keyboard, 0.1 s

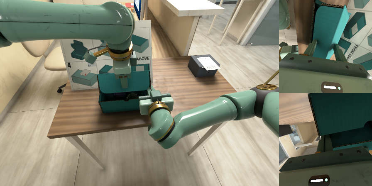R 43 362 349, -13 22 97, -99 1 -14, 2. L -58 304 350, -3 97 24, -13 -24 96, 56. Base. Head -8 48. Camera 461, 0 74 67, 100 0 0

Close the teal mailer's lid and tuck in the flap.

R> x2 L> f2 w1 x1
